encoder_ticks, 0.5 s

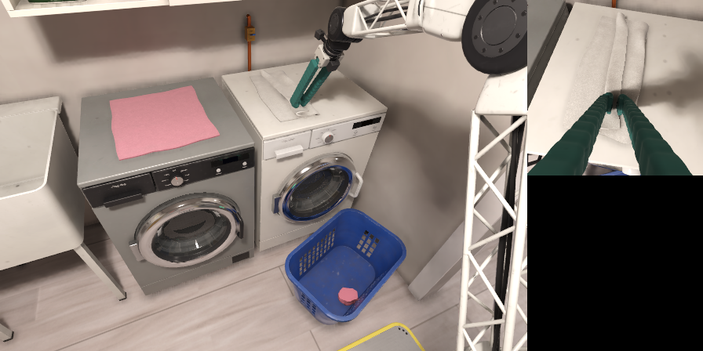R joints 8 26 87 8 38 -15, 1100 -112 891, 50 1 -86, 3 -100 0, 10. Torso joints 160. Camera 151 467 1518, 65 -29 -70, -39 -92 3
2138,2341,3034,2134,2480,1882,10,160

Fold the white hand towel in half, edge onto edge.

2133,2340,3037,2130,2478,1889,6,160
